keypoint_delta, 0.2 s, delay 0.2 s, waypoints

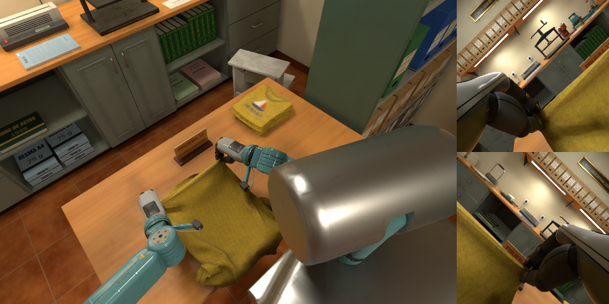R -66 725 534, -36 88 32, -66 -48 58, 0, tips 15 35 125, 22 49 125, 4 45 124. L -257 726 366, -26 88 40, 48 48 -73, 0, tips 15 -37 125, 22 -50 125, 3 -47 126. Base. Camera 880, -4 80 60, 100 5 0

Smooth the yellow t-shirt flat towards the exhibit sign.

R474520532507504495507506495t504531487i497480490m501492495 L475518537506504492505506493t504468486i497520490m503511494 B500500500
